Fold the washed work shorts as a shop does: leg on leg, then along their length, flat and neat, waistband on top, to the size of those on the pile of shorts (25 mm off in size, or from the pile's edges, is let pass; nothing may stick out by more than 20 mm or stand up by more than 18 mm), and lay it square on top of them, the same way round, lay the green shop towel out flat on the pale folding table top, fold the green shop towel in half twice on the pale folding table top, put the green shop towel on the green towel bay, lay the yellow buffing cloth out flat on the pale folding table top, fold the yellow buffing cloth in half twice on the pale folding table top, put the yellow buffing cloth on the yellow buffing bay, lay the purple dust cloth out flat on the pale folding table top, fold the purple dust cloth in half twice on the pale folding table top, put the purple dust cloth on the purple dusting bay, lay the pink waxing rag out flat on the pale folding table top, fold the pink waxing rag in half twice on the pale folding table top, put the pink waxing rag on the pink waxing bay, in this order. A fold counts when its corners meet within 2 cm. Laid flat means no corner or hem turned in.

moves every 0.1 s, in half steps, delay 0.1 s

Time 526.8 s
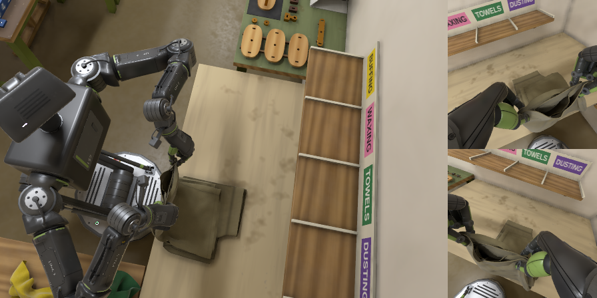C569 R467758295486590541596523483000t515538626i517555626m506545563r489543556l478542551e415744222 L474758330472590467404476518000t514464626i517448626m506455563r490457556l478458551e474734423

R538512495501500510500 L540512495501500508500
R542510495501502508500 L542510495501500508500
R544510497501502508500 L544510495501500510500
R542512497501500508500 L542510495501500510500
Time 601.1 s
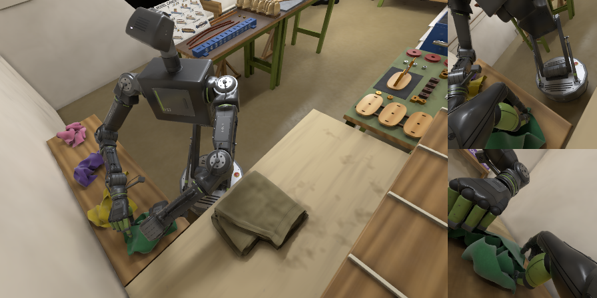C553 R386706310522577440526436428024t515520625i515574626m506544574r490540566l478539559e330683422 L421711326499600500534500406000t515464625i517450625m506455563r490458556l478458551e482649348

R502486503
R500482504t500505500i500494500
R501484506t500505500i500494500
R502490503t500504500i500494500
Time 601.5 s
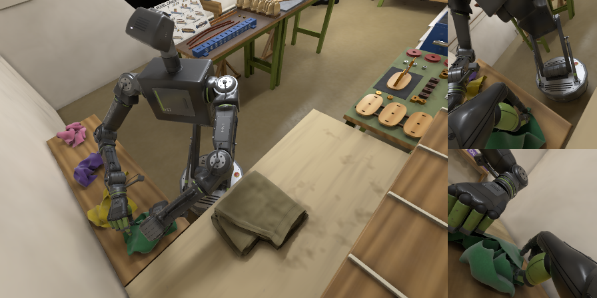C553 R386704311522577440526436428015t515525625i516568626m506544574r490540566l478539559e329682422 L421711326499600500534500406000t515464625i517450625m506455563r490458556l478458551e482649348

R503494501t500505500i500494500
Rt500505500i500494500
Rt500505500i500494500
Rt500505500i501493500
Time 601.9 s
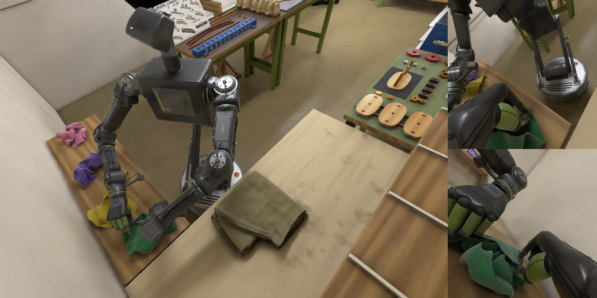C553 R386703311522577440526436428005t515531625i516560626m506544574r490540566l478539559e329682422 L421711326499600500534500406000t515464625i517450625m506455563r490458556l478458551e482649348

Rt500505500i501493500
Rt500505500i501493499
Rt500505500i501493499
Rt500505500i501494498
